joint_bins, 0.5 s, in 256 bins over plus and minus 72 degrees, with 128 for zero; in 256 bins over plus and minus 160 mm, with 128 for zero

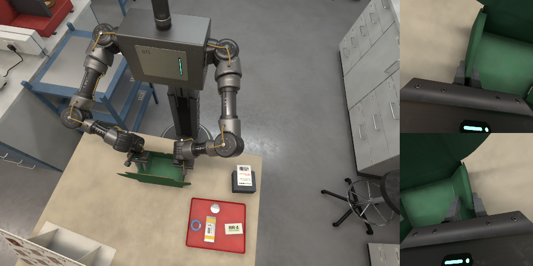R joints 61 20 -96 99 -68 -48 -21, 481 -103 922, 34 5 -94, 3 -100 -4, 29. L joints 71 16 -117 99 -59 -37 -6, 452 132 897, 24 2 -97, 4 -100 -1, 9. Torso joints 935. Base. Camera 755 279 2036, -44 -8 -89, -19 98 0

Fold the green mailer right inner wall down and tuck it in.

127 125 126 123 128 127 127 55 128 128 128 128 128 128 128 0 128 128 128 128
